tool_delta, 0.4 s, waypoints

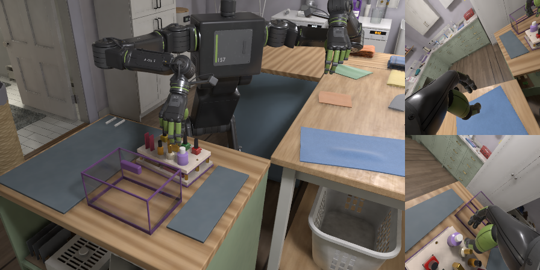R -70 531 901, 0 100 -1, -26 -1 -97, 30, tips 15 24 125, 24 70 126, 6 69 125, -10 40 66, -21 39 60. L 447 373 1124, 0 100 -1, 17 1 99, 32, tips 15 -23 124, 24 -70 125, 7 -70 125, -10 -41 66, -21 -39 60. Base. Camera 698, 0 50 87, 100 -1 0

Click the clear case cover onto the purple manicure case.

R420629479500500526502t500499500i500501499m500502500r500500500l500500500 L500500500t500500500i500501500m500501500r500500500l500500500 B500500500
